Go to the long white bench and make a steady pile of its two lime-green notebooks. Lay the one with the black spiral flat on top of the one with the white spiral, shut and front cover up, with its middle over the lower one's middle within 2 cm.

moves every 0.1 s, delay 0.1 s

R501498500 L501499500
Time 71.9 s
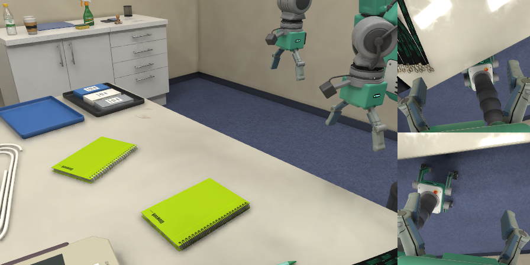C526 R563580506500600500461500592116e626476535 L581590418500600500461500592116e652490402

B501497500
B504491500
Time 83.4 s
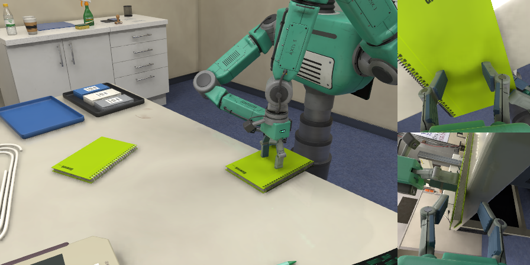C526 R555640492479500402500600500052e505618598 L550634468499600500460500592059e573498467

R498494496500500500466 L503477500
R499494496 L501463495
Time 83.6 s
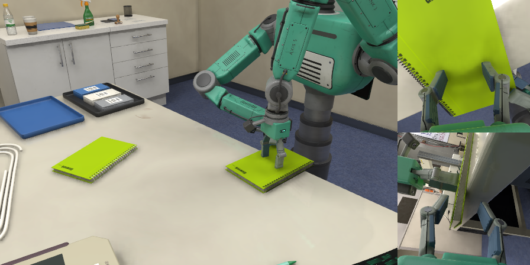C526 R555639491479501402500600501052e505618597 L550632468500600500460500592059e575497467

R500495497500500500460 L501455491
R500497499500500500471 L502453486e546478478
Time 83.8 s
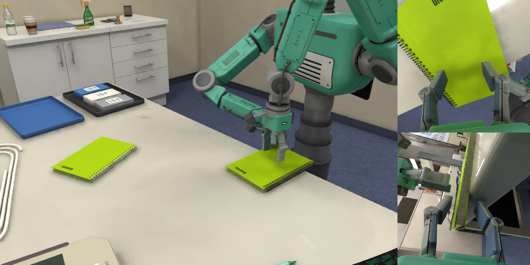C526 R555638491479500402500600500041e504617597 L550628468500600500460500592059e581492465

L503454481
L503457474
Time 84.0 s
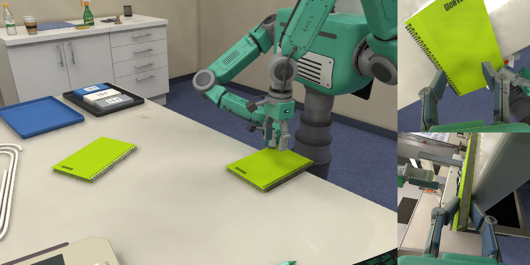C526 R555638490479500402500600500015e504617596 L550615464499600500460500592059e592486461

L503460471
L503463467
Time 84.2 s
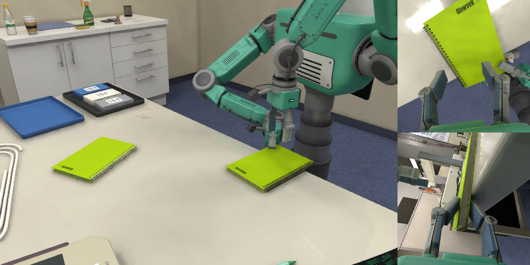C526 R555638490479500402500600500015e504617597 L551606459499600500460500592059e602483456

L504466465
L504474470
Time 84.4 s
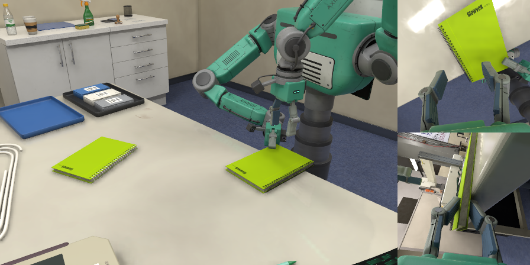C526 R555638490479500402500600500015e504617597 L552600454499600500460499592059e610482452

L503483478
L501491488
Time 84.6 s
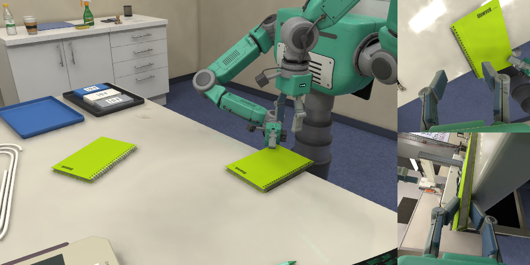C526 R555638490479500402500600500015e504617597 L553593445499600501460499592059e616482449

hold
L500498501
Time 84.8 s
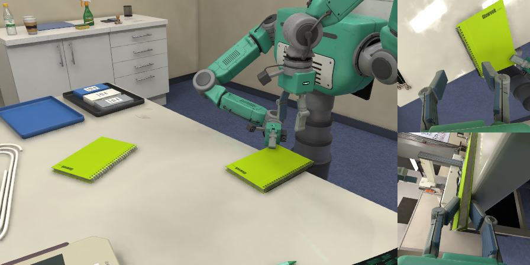C526 R555638490479500402500600500015e504617597 L553591442500600501460499592059e618482448

hold
R500498500
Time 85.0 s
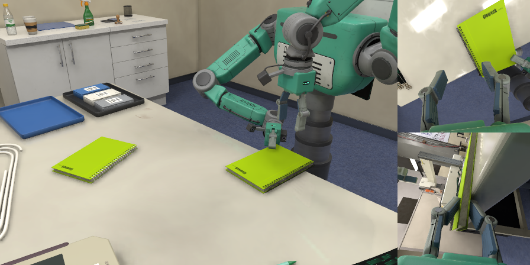C526 R555638490479500402500600500015e504617597 L553591442500600500460500592059e618482448

R500491500
R499480501
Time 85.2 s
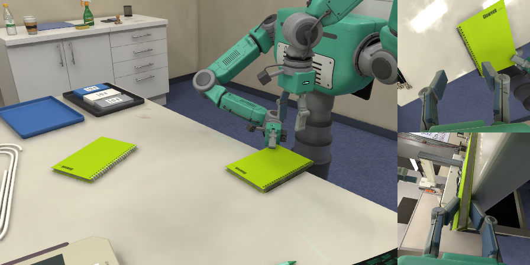C526 R555638490479500402500600500015e504617597 L553591442500600500460500592059e618482448

R494464502
R487454503498500501500
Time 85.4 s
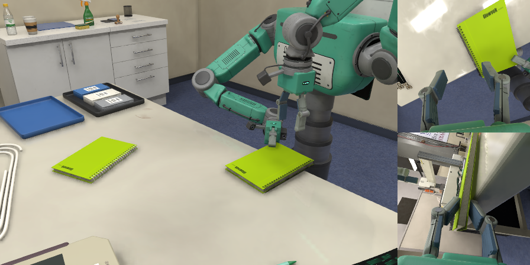C526 R554636490479501402500600501015e503615596 L553591442500600500460500592059e618482448

R474457504
R462466505e481470522
